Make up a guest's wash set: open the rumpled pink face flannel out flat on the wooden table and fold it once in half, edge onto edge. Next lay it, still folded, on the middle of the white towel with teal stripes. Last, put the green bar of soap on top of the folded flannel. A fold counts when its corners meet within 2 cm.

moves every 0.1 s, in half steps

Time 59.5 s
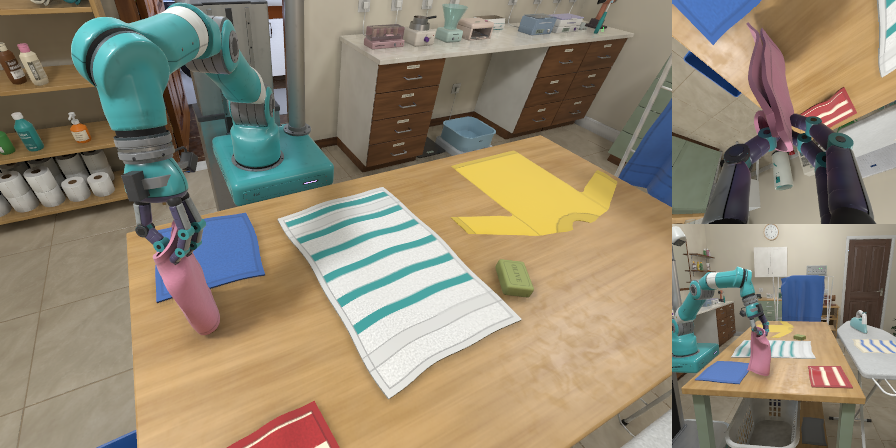C542 R449586331509595469599487491000t500494622i510512622m490505624e447545414

R516486513503492507500
hold
R500500500
hold
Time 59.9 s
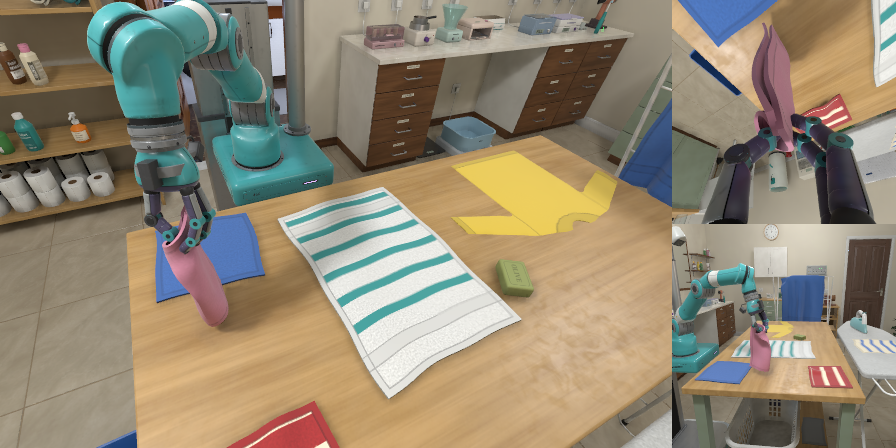C542 R451584333507595470599491494000t500494622i510512622m490505624e449544414

hold
hold
hold
hold
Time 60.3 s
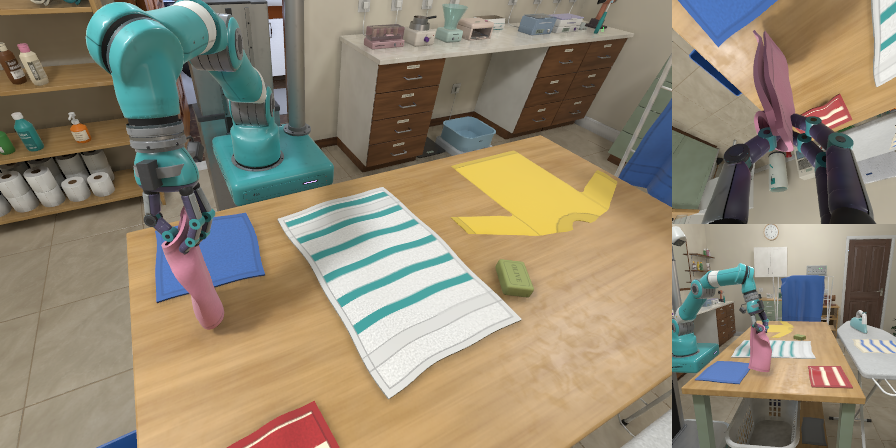C542 R451584333507595470599491494000t500494622i510512622m490505624e449544414

hold
R514500507501496502500
R530500515501490506500
R555498526500482511500
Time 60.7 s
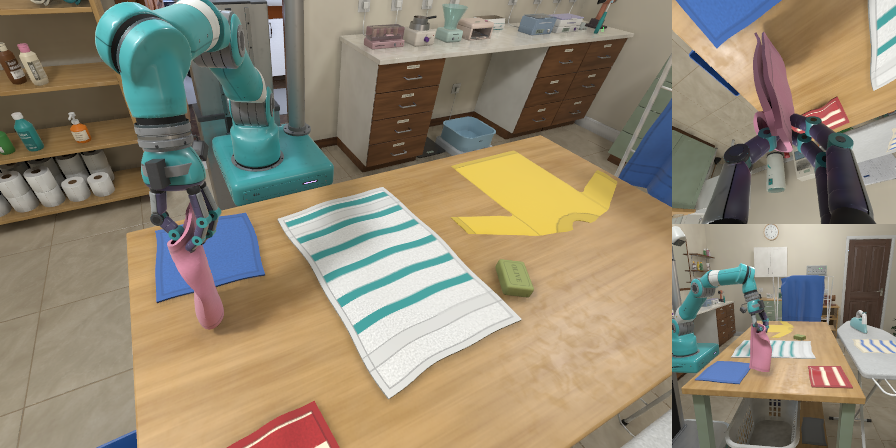C542 R454584334506595471600493497000t500494622i510512622m490505624e450542416

R574498536502478514500
R587500541503474518500
R593500543503474518500
R590500542500474515500
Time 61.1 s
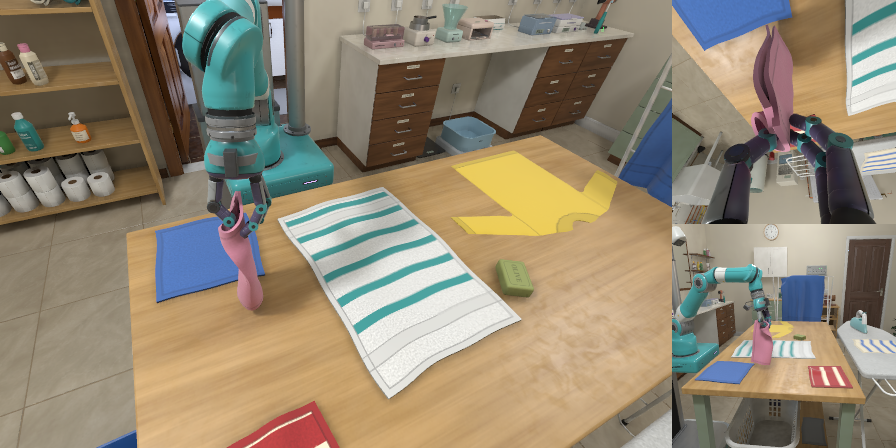C542 R471584342500596473599505515000t500495622i510512622m490505624e459537422

R585502542499474513500
R580502539498476512500
R578502538498476510500
R577502537498476510500
